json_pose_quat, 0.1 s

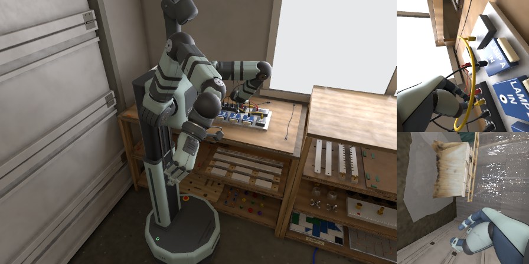R 354 -530 527, -55 -32 -77, 51 -86 0, 11, tips 13 22 104, 13 56 105, 6 37 62, -8 34 55. L 174 544 138, -52 45 -73, -66 -76 0, 1, tips 15 -31 105, 13 -51 106, 6 -37 53, -9 -36 47. Base. Camera 641 -902 996, -39 71 -58, 89 46 -3
{"right": {"position": [0.354, -0.530, 0.527], "rotation": [0.089, 0.908, 0.247, -0.327], "gripper": 0.011, "thumb": [0.013, 0.022, 0.104], "index": [0.013, 0.056, 0.105], "middle": [0.006, 0.037, 0.062], "ring": [-0.008, 0.034, 0.055]}, "left": {"position": [0.174, 0.544, 0.138], "rotation": [0.128, -0.870, 0.326, 0.347], "gripper": 0.001, "thumb": [0.015, -0.031, 0.105], "index": [0.013, -0.051, 0.106], "middle": [0.006, -0.037, 0.053], "ring": [-0.009, -0.036, 0.047]}, "base": [0.000, 0.000, 0.000]}

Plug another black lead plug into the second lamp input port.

{"left": {"position": [0.164, 0.537, 0.120], "rotation": [0.134, -0.862, 0.341, 0.351], "gripper": 0.000, "thumb": [0.015, -0.038, 0.102], "index": [0.014, -0.042, 0.104]}}
